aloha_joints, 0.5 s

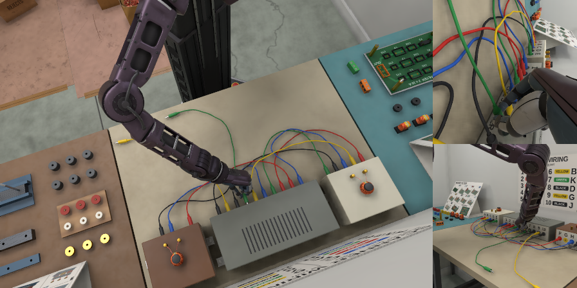R joints 27 69 -76 85 53 7 -39, 443 -352 40, 56 -26 -79, 43 90 0, 1, tips 12 30 104, 13 50 105, 5 37 57, -8 35 51, -18 34 46. Torso joints 792. Base. Camera 544 -514 965, -28 23 -93, 72 69 -5
[0.476, 1.197, -1.320, 1.485, 0.925, 0.118, -0.680, 0.01, 0.012, 0.030, 0.104, 0.013, 0.050, 0.105, 0.005, 0.037, 0.057, -0.008, 0.035, 0.051, -0.018, 0.034, 0.046, 0.792, 0.000, 0.000, 0.000]

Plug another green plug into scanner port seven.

[0.438, 1.199, -1.280, 1.498, 0.937, 0.111, -0.706, 0.05, 0.012, 0.028, 0.104, 0.013, 0.052, 0.105, 0.005, 0.037, 0.056, -0.008, 0.035, 0.052, -0.018, 0.034, 0.046, 0.792, 0.000, 0.000, 0.000]
